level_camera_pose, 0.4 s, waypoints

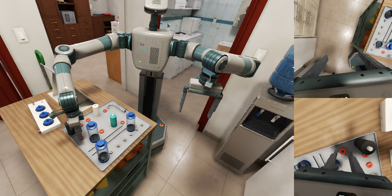R -351 683 516, 0 100 0, -42 0 91, 46. L 269 429 488, 0 100 0, -97 0 24, 128. Base. Camera 727, 5 60 80, 100 -8 0
R412671379500600500458500591046 L567607372500600500403500524128 B500500500

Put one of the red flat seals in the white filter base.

R412677379500600500458500591047 B500500501
